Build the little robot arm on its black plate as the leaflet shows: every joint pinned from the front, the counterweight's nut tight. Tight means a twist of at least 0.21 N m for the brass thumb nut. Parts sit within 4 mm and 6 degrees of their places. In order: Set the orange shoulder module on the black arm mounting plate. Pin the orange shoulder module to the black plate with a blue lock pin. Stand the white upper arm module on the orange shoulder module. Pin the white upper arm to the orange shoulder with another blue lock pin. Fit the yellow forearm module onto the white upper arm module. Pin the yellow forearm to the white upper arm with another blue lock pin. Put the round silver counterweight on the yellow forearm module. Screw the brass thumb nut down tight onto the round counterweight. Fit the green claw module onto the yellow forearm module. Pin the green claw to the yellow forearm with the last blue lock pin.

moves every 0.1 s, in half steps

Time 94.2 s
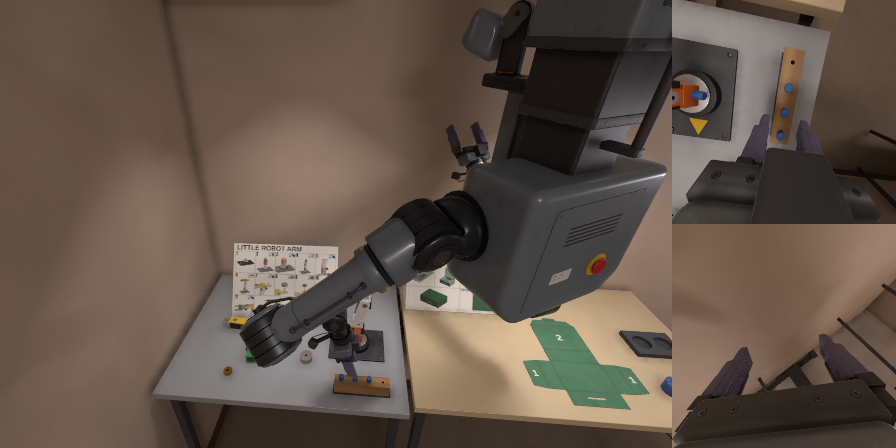C531 R605575534473427563408500460094e643669430 L516735422526597498491500400040e471633364

L501500502500500500500
hold
hold
hold
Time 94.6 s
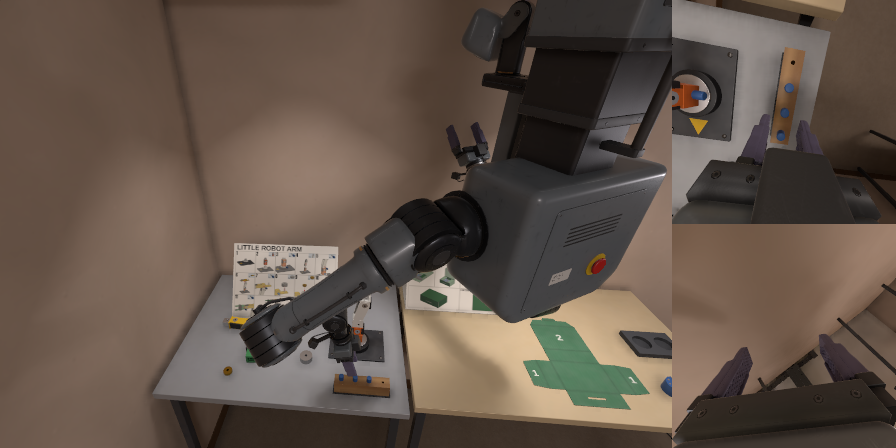C531 R605575534473427563408500460094e643669430 L516735422526597498491500400040e471634364

L504518499
L510538497
L515546496
L515546496
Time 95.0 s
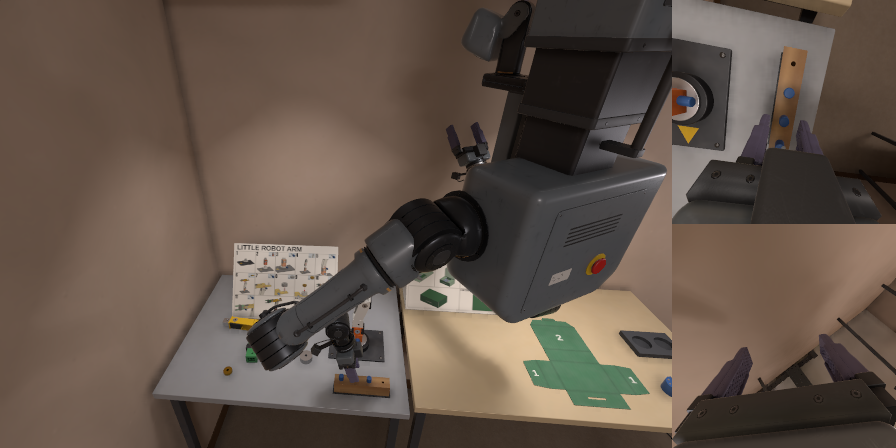C531 R605575534473427563408500460094e643669430 L518743422526596498491500400040e474637364

L510538497
L506526501
L503512500
hold
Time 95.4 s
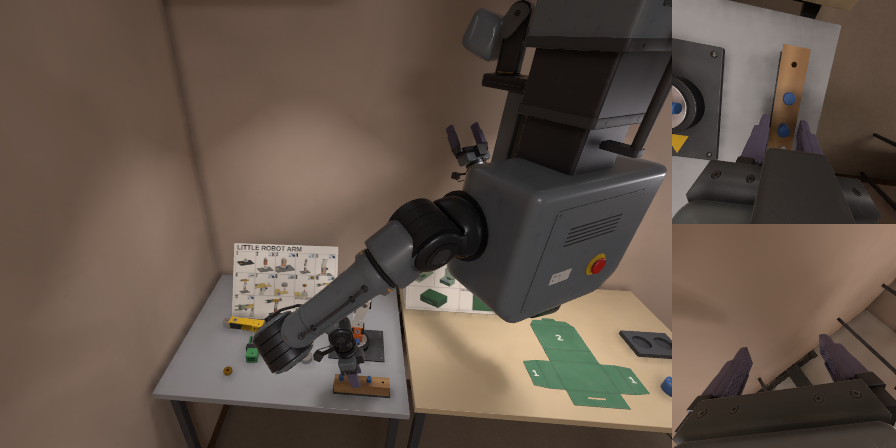C531 R605575534473427563408500460094e643669430 L520748422526597498491500400040e476640365

L500500500
L500500500500500500460
hold
hold
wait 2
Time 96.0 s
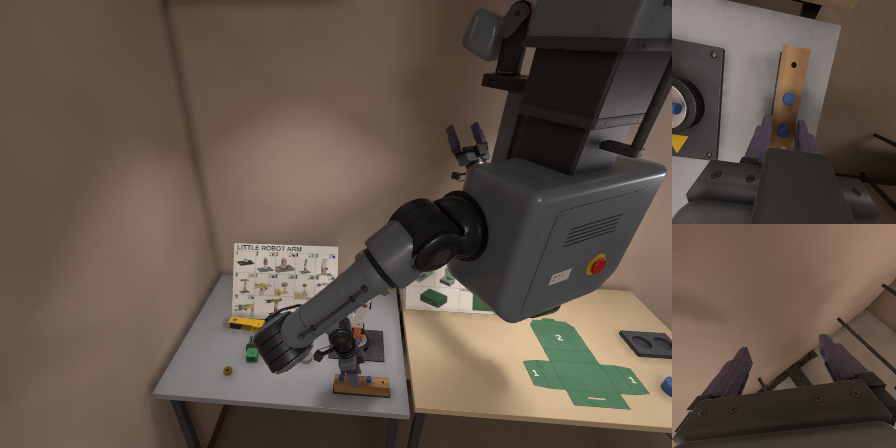C531 R605575534473427563408500460094e643669430 L520748422526597498491500400034e476640365

hold
hold
hold
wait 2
L498474501
